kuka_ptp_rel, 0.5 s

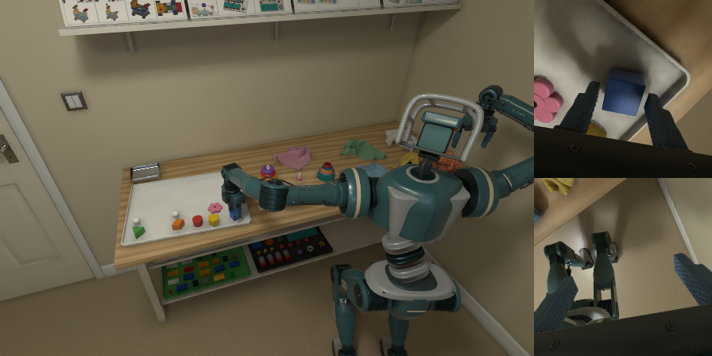R joints 0 122 39 114 -44 106 -137, 285 -304 289, 0 0 -100, 0 -100 0, 110. L joints 55 124 -76 94 -72 74 -82, 165 657 36, 0 0 -100, -79 -61 0, 52. Torso joints 254. Base. Camera -792 504 909, 81 1 -59, 1 -100 -1

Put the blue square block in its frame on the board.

L: PTP_REL {A1 0.15, A2 -0.21, A3 -0.59, A4 -0.05, A5 -0.13, A6 -0.45, A7 -0.04}
L: GRIP(48.0)
